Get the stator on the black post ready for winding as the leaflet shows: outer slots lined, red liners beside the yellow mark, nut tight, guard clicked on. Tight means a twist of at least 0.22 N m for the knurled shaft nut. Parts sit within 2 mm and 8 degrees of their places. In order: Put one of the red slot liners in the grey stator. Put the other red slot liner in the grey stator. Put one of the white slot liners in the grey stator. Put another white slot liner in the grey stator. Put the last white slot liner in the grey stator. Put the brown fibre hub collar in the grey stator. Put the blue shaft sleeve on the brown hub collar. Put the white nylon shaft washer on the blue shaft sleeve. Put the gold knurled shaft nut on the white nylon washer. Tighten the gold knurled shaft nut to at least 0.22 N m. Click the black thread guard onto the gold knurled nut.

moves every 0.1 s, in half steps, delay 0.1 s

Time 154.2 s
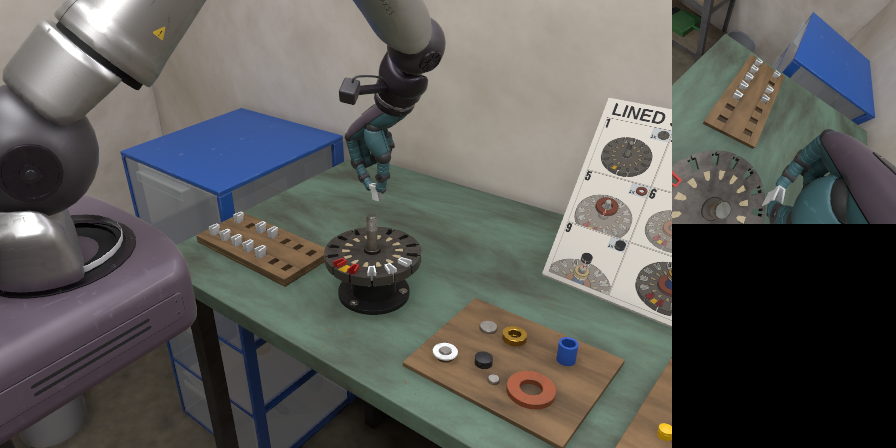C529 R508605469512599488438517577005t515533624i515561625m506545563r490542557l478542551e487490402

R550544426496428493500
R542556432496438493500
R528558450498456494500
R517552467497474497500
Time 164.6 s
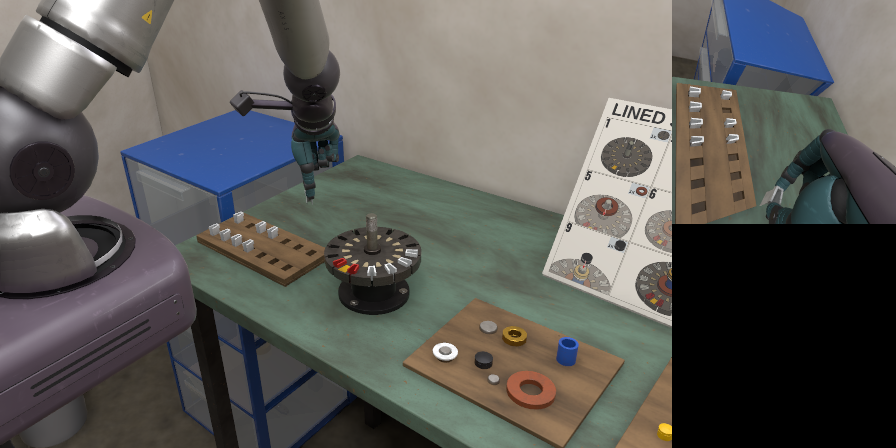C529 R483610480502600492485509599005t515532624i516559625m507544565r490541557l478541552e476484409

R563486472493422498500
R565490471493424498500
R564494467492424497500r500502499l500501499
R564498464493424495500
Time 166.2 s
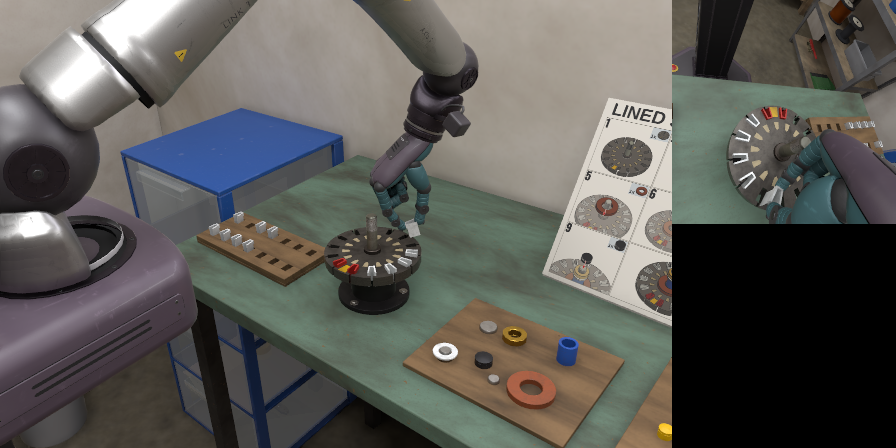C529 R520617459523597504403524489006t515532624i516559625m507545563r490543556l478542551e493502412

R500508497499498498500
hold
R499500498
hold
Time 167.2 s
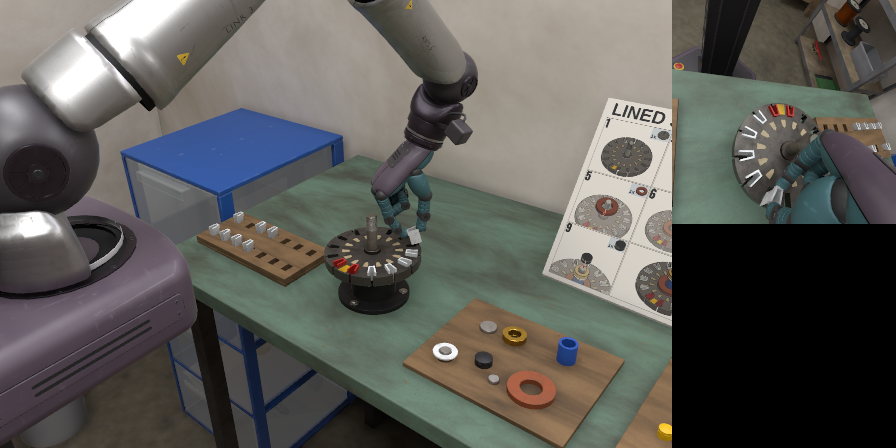C529 R521620459524597504404524486006t515532624i516559625m507545563r490543556l478542551e493504413

R487504498501500502500
R489502496501500504500
R495500497499500511500
R502500499497500521500
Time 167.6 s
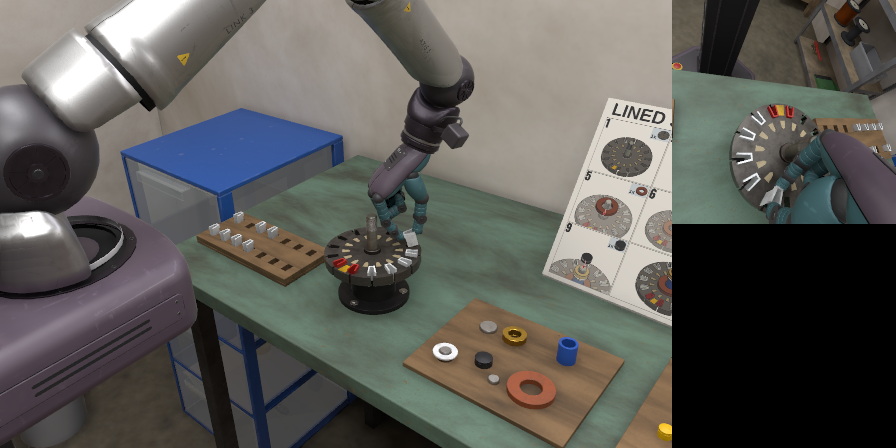C529 R519621459523597504404524486006t515532624i516559625m507545563r490543556l478542551e493505413

R507502499495500528500
R513504500495500531500
R511508498495500531500
R510510499497500524500
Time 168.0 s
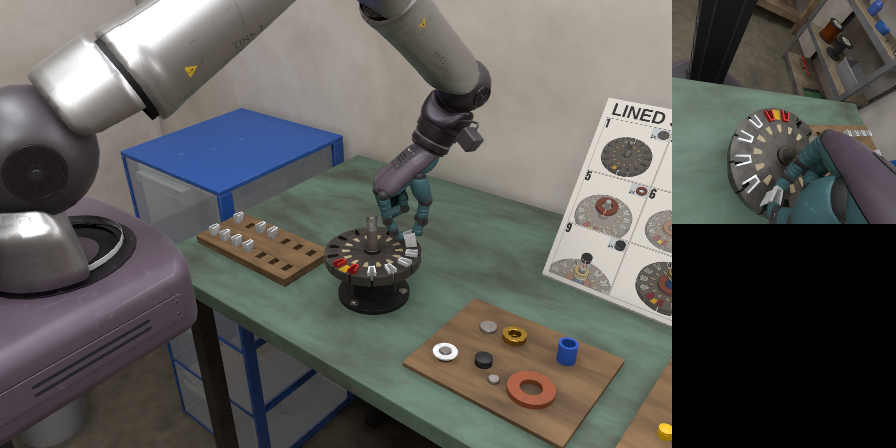C529 R520621459510599502402511486006t515532624i516559625m507545563r490543556l478542551e497511413

R506510500499502517500
hold
R500504497498500504500
hold
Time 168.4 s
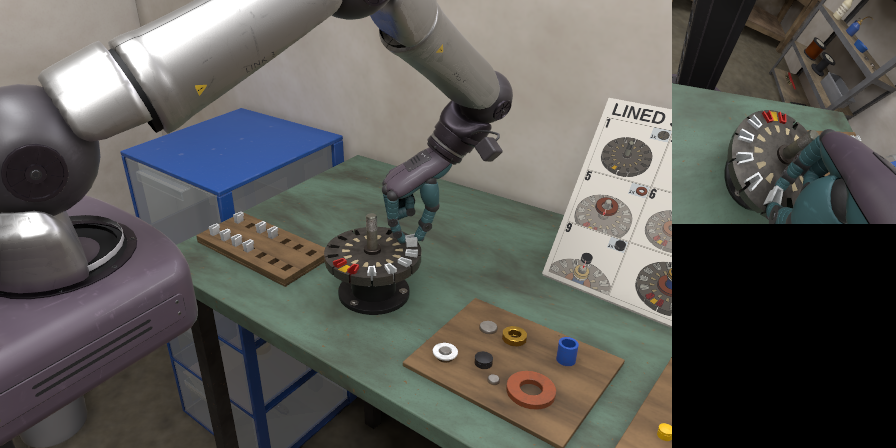C529 R520623459499600501401499487006t515532624i516559626m507545563r490543556l478542551e501519414

hold
R499500498500500500500
hold
hold
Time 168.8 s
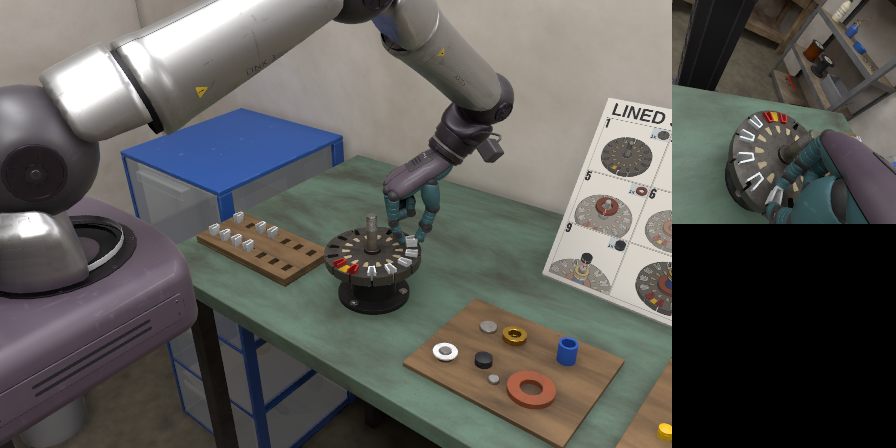C529 R520623459498600500401498486006t515532624i516559626m507545563r490543556l478542551e501520414

hold
R497498500t503514495
hold
hold
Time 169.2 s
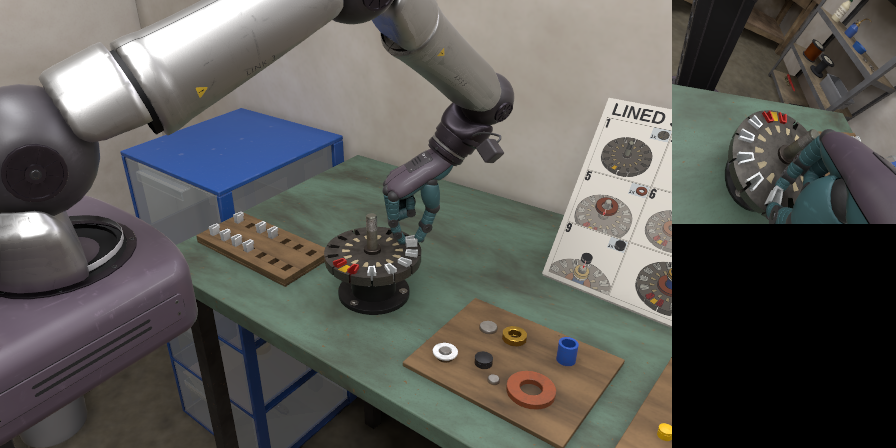C529 R520623459498600500401498486006t515532624i516559626m507545563r490543556l478542551e501520414

Rt501507498i501493498
Rt499500500i500499500
R499500498500502500500t500498500i500502500
R499496498t500496500i500504500
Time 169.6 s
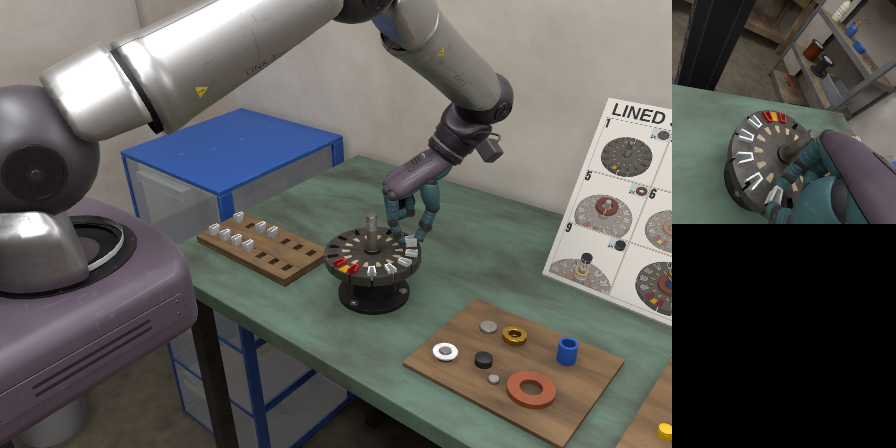C529 R520623459498600500401498486007t516531624i516560626m507545563r490543556l478542551e501520414

R495480504500506500500t500493500i500509499m500500502r500499502l500499501
R490462513500514500500m500499505r500496504l501497503
R476456531500534500500t499498501i499505500m500499504r500499505l500498504
R461460547500552500500t500501500m500499507r500499503l501498506
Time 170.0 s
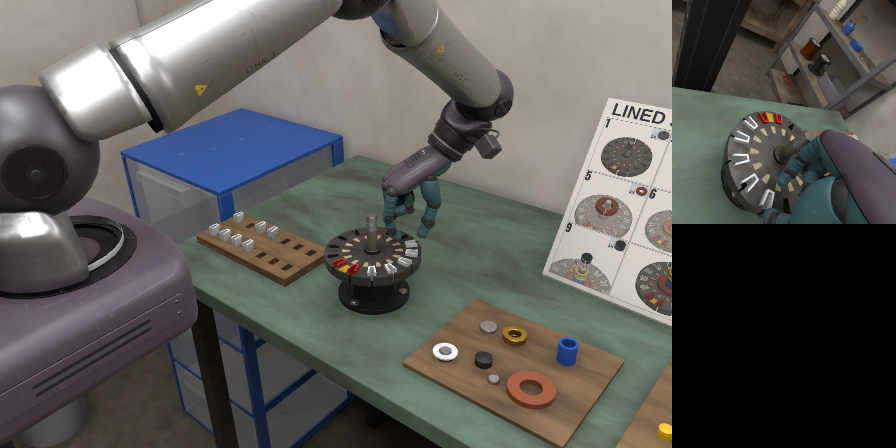C529 R520622460498600500401498488015t515526624i516566625m507545564r490543557l478542551e500518414

R450470556500568500500m500500506r500501505
R444478561502574499500t500501500i500499500l501500504
R442486558502578499500l500500502
R442490555500580500500m500500502r500500502l500500502e474446491
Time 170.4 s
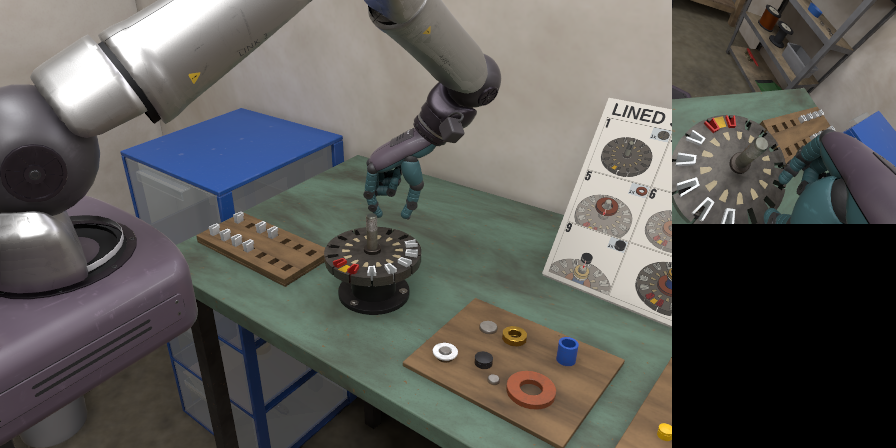C529 R514616467499600500401499517016t515526624i515569626m507543572r490541562l479539557e498511412

R442492552500580500500
R442494549500580500500r500499501
R441498548502578499500r500499501
R440502546502578499500
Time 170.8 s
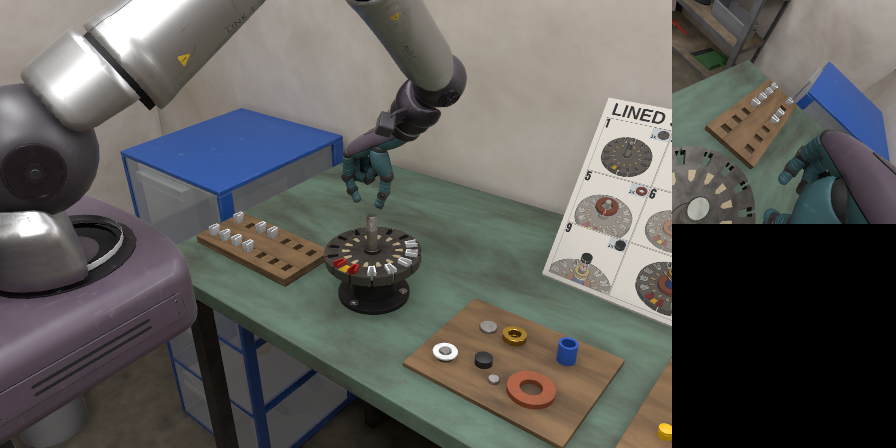C529 R504615478499600500421499562016t515525625i515569626m507543574r490541565l479539560e494502410

R438504545502578499500
R437506543500580500500
R434506540500580500500
R433508539500580500500
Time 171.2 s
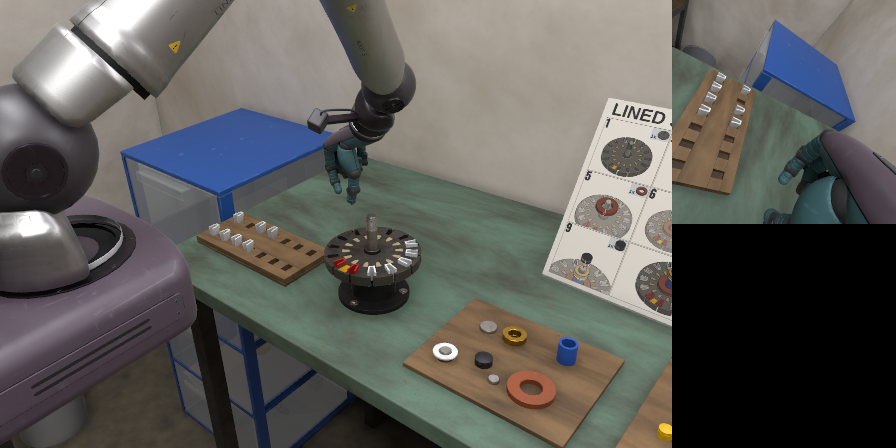C529 R494615486500600501455499589016t515525625i515569626m507543574r490540566l479539560e489496410

R433512536500578500500
R432516532499578498500
R433518529499578498500e543554500
R431520527499578498500
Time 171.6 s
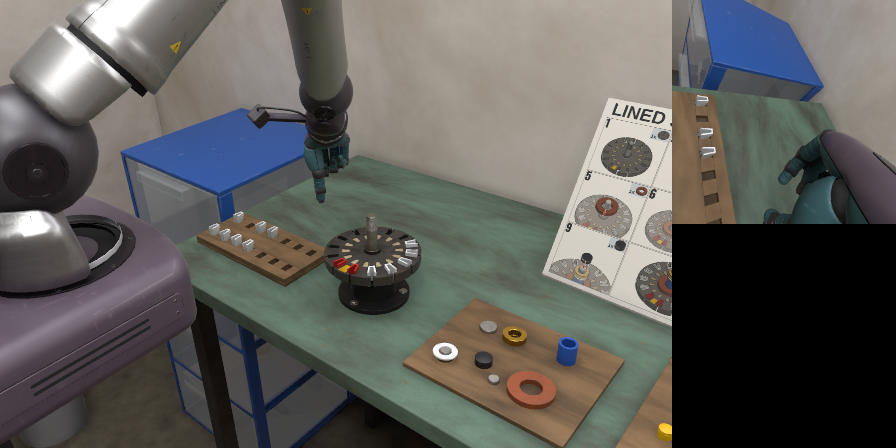C529 R484617492499600500498500600016t515525625i515569626m507543574r490540566l479539560e488496410

R428524527499580498500
R424532525502578499500
R423546521500572497500
R428556517500564497500e473578594
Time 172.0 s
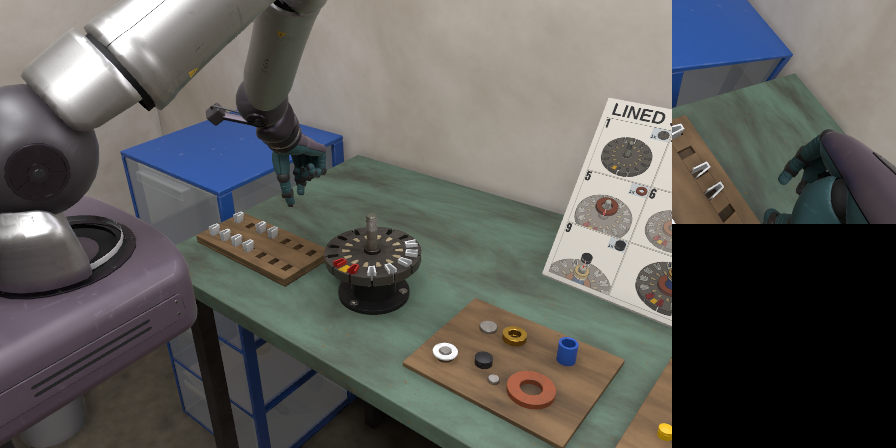C529 R472621497499600500541501591016t515525625i515569626m507543574r490540566l479539560e493506416

R448558513500546497500
R467552507502528499500
R484536503
R494520500
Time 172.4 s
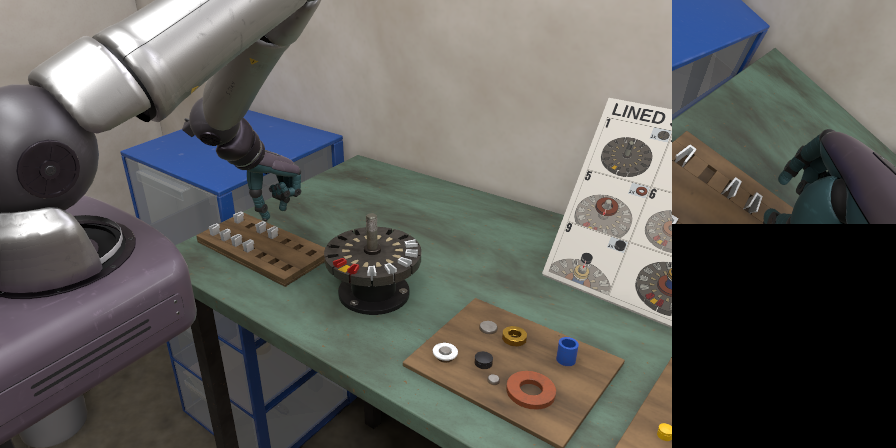C529 R463630500500600500565500576016t515525625i515568626m507543574r490540566l479539560e489517429

R497508500500502500500
hold
hold
hold
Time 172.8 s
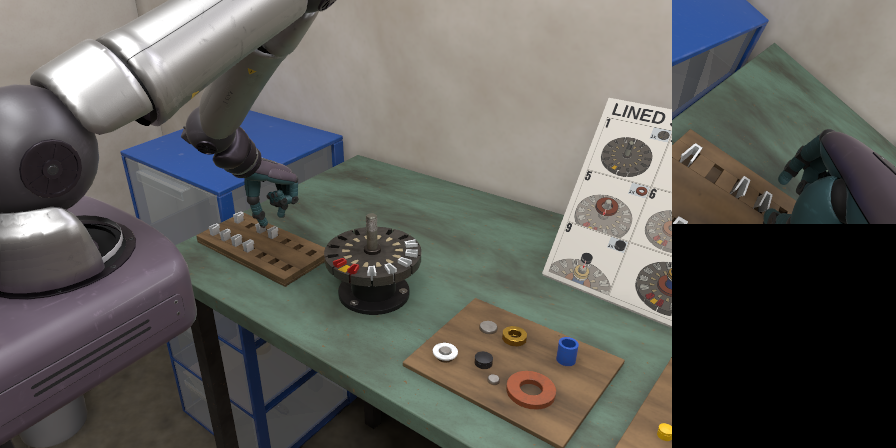C529 R462633500500600500567500574016t515525625i515568626m507543574r490540566l479539560e488520431

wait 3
R502498496
hold
hold
R499512496
R497524497500498500500
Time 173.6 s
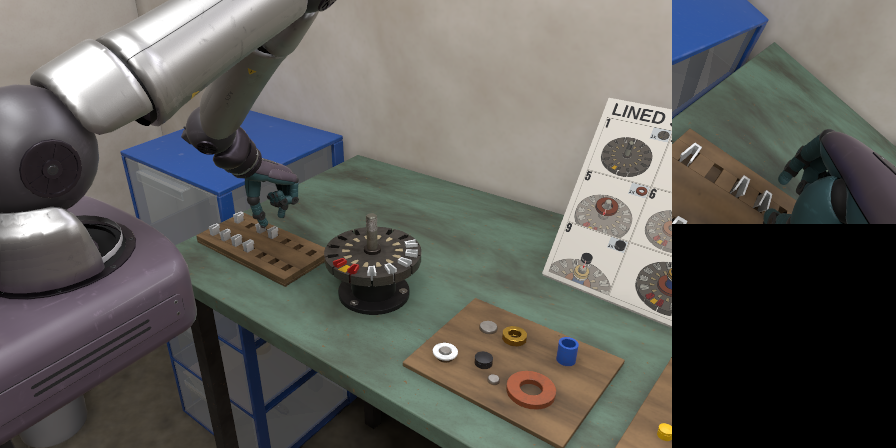C529 R462633500500600500567500574016t515525625i515568626m507543574r490540566l479539560e488520431

R496532498
R497530497
R497522497
R500512497
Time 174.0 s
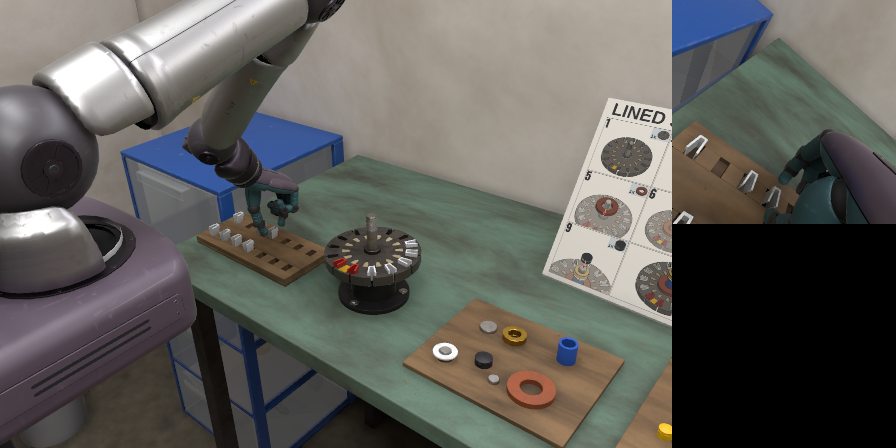C529 R461638500500600500567500575016t515525625i515568626m507543574r490540566l479539560e488523432

hold
hold
R500500497
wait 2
Rt500505500i500494500
hold
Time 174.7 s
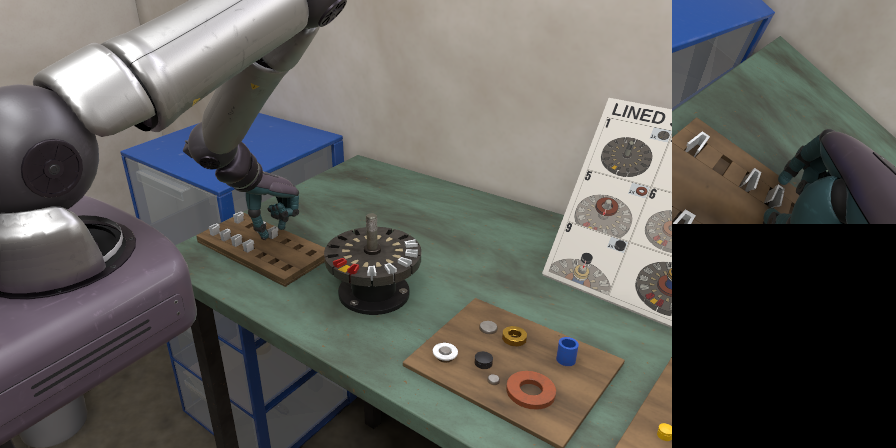C529 R461639500500600500567500575016t515525625i515568626m507543574r490540566l479539560e488524433

R499498498500498500500t500505500
Rt500505500i501494500
Rt500505500i501494500
R500494497500498500500t500502500i501496500
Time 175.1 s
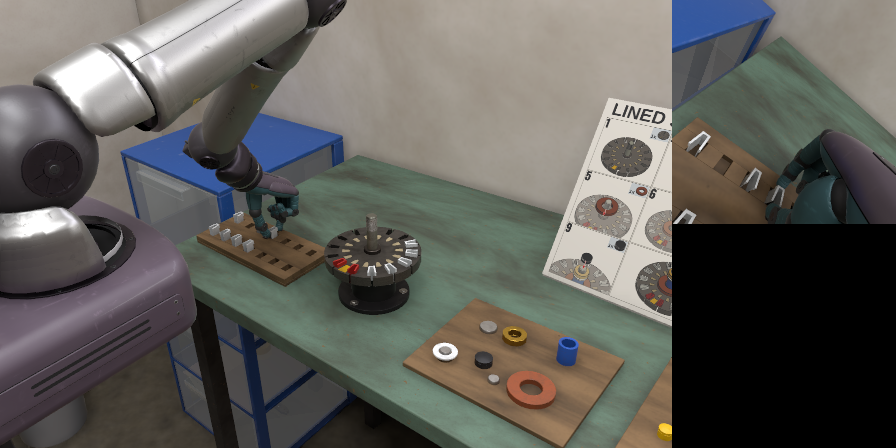C529 R461639500500600500566500575007t515531625i515562626m507543574r490540566l479539560e488524433

R500478497t500505498i501495498m499500499
R503454495500496500500t501511496i502490496m500500497r500500497l501500498
R514426488500484500500t501515495i502486495e512436456
R528408481498466501500m500500497r500500497l501500497e521416429
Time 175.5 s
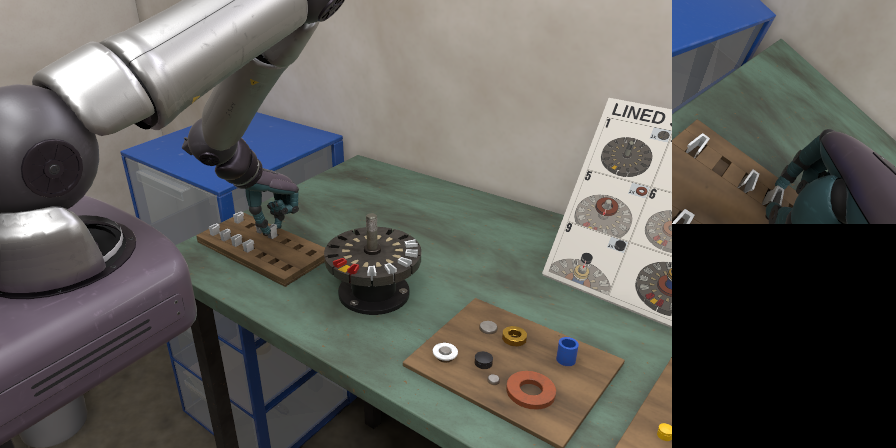C529 R461637500500600500565500576005t515532624i516560626m506544573r490540565l479539559e488522432

R542414472497448503500m500500497r500500497l501500497e528414410
R552428469495432504500t502514496i502486495m500500497r500500497e521414405
R554446464493424504500m500500497r500500497l500500498e506420418
R552458466493422504500m500500497r500500497l500500498e479416444
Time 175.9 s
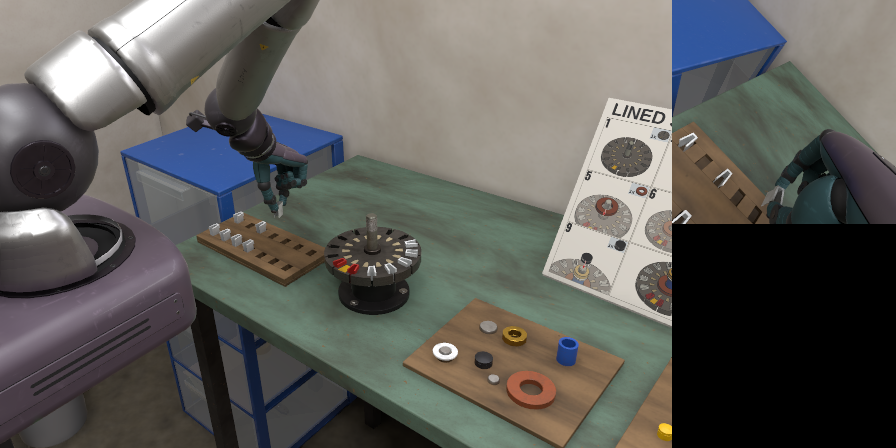C529 R466625498500600498550502587005t515533624i516560625m506544570r490540562l479539556e492508420

R543470471494432502500e449420480
R536480477498446501500m500500497r500501497l500501498e407418527
R530484485500456500500e375426560
R528482487500462500500m500500497l500501498e379444564
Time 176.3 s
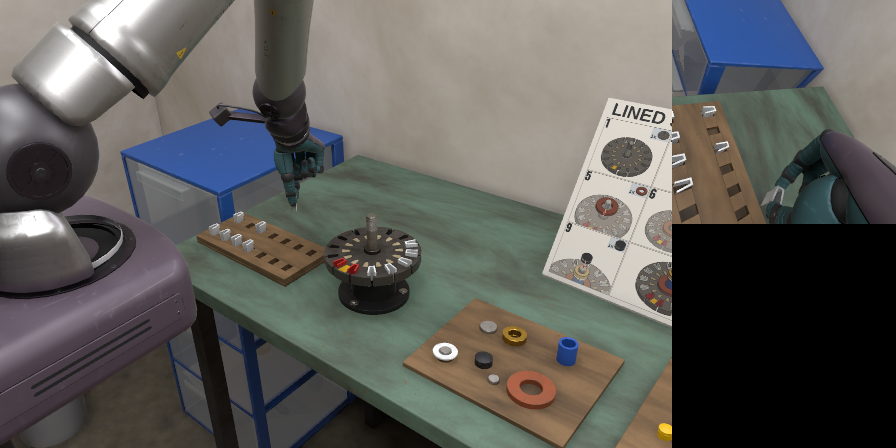C529 R474619492500600493508507599005t515532624i516560625m507544566r491540558l479539553e486495414

R534480484497454500500
R540482476497440500500m500501498r499501499l500501499
R547484465493428498500
R550486460493422498500
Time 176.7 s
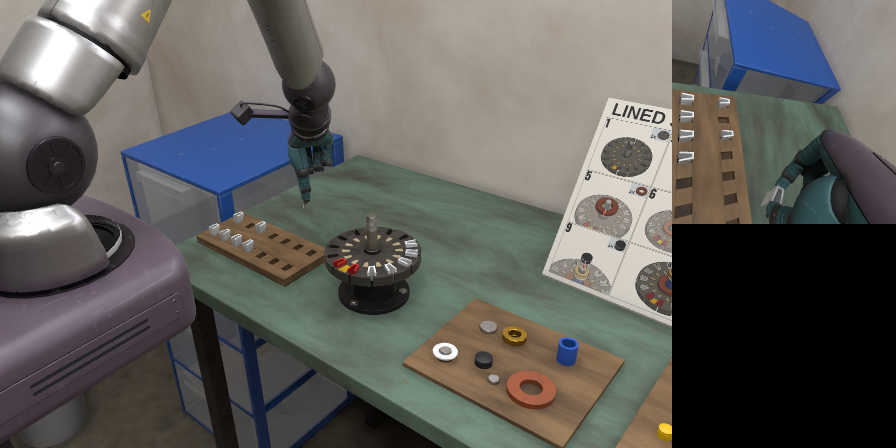C529 R479616490502600493482507598005t515532624i516560625m507544563r490541557l479540552e469488423

R551486459492420497500r500502499l500501499
R551490461492420497500
R552492463493420495500e522530513
R551494464495420497500e523532515
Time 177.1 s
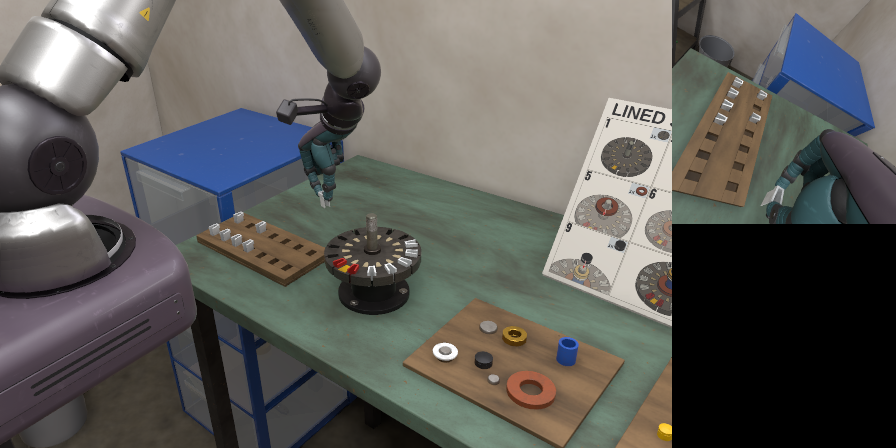C529 R488614484508599492442511581005t515532624i516560625m507545563r490543556l478542551e471490424

R553496463496420495500
R551496461496420495500
R551498461496420493500
R551498461496420493500
